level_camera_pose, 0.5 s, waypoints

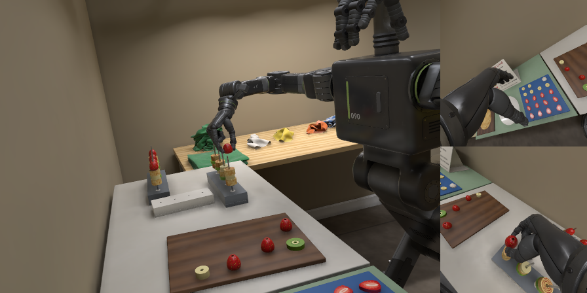R -15 286 1151, 20 93 -32, -84 0 -54, 16, tips 15 25 124, 16 67 125, 7 45 63, -10 43 56, -22 42 51. L 233 -4 561, 0 100 0, 93 0 36, 96, tips 15 12 123, 21 -106 124, 4 -106 125, -13 -107 122, -28 -104 102. Base. Camera 480, -3 23 97, 99 13 0
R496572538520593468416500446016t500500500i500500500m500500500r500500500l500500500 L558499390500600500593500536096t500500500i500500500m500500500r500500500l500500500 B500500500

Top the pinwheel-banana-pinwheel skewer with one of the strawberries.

R495572540520593468415500447001t501510498i501490498l501499501
